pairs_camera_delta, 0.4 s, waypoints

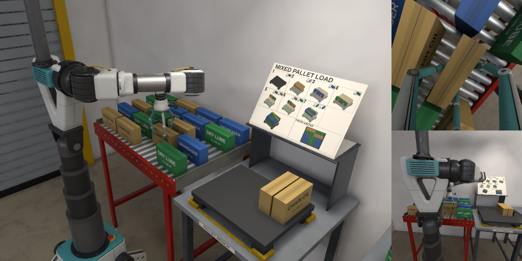R -171 18 1660, 2 88 47, -75 32 -57, 77, tips 0 -40 203, 41 24 199, -41 23 200. Base. Camera 1674, 0 -89 -46

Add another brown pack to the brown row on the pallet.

position x=+1 y=-42 z=-21 rotation rx=-0.1 ry=+0.0 rz=+0.0 grip=-15 thumb thumb_x=+0 thumb_y=+13 thumb_z=-2 index index_x=-4 index_y=-13 index_z=-1 middle middle_x=+4 middle_y=-11 middle_z=-1 | base forward=+0 left=+0 turn_left=+0.0
